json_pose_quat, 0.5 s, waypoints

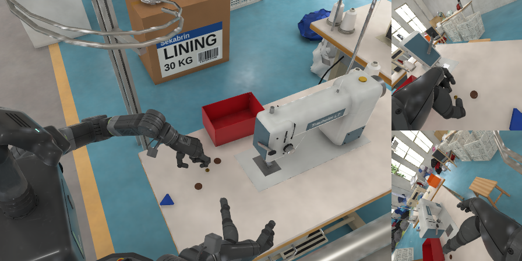R 474 -195 1080, 61 76 -24, 66 -65 -39, 96, tips 15 -12 123, 21 106 124, 4 106 125, -13 107 122, -28 104 102. L 475 130 843, 6 -15 -99, -85 51 -13, 24, tips 16 -20 106, 17 -74 107, 6 -43 74, -10 -40 66, -22 -39 60. Camera 276 -457 1726, 23 63 -75, 91 -41 -6
{"right": {"position": [0.474, -0.195, 1.080], "rotation": [0.375, -0.763, -0.188, -0.491], "gripper": 0.096, "thumb": [0.015, -0.012, 0.123], "index": [0.021, 0.106, 0.124], "middle": [0.004, 0.106, 0.125], "ring": [-0.013, 0.107, 0.122], "little": [-0.028, 0.104, 0.102]}, "left": {"position": [0.475, 0.130, 0.843], "rotation": [0.012, 0.489, -0.869, 0.080], "gripper": 0.024, "thumb": [0.016, -0.020, 0.106], "index": [0.017, -0.074, 0.107], "middle": [0.006, -0.043, 0.074], "ring": [-0.010, -0.040, 0.066], "little": [-0.022, -0.039, 0.060]}}

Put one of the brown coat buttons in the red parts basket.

{"right": {"rotation": [0.376, -0.763, -0.189, -0.491]}, "left": {"position": [0.481, 0.109, 0.815], "rotation": [0.000, 0.462, -0.887, 0.001], "gripper": 0.023, "little": [-0.021, -0.039, 0.059]}}
